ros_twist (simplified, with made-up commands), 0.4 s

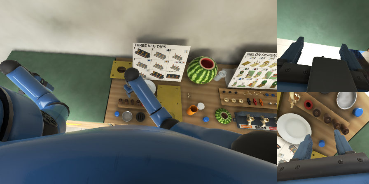R 419 74 190, 0 2 -100, -69 73 1, 56. L 375 637 238, 0 0 -100, 0 -100 0, 94. Base. Camera 89 6 954, 40 4 -91, 9 -100 0

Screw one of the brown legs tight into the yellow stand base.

right_twist: {linear: {x: -0.050, y: 0.193, z: -0.086}, angular: {x: -0.05, y: -0.02, z: 1.12}}
right_gripper: {position: 0.056}
left_twist: {linear: {x: 0.000, y: 0.000, z: 0.000}, angular: {x: 0.00, y: 0.00, z: 0.00}}
left_gripper: {position: 0.094}
cmd_vel: {linear: {x: 0.000, y: 0.000}, angular: {z: 0.000}}
